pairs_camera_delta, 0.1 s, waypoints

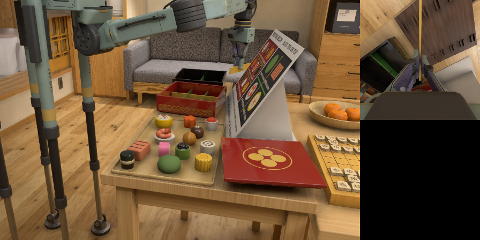R 239 -221 1304, -2 93 36, 74 26 -62, 3. Base. Camera 1133, 2 -93 -37

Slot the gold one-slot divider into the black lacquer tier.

position x=-74 y=-3 z=+6 rotation rx=-0.1 ry=+23.2 rz=+9.4 grip=-3 | base forward=+0 left=+0 turn_left=+0.0
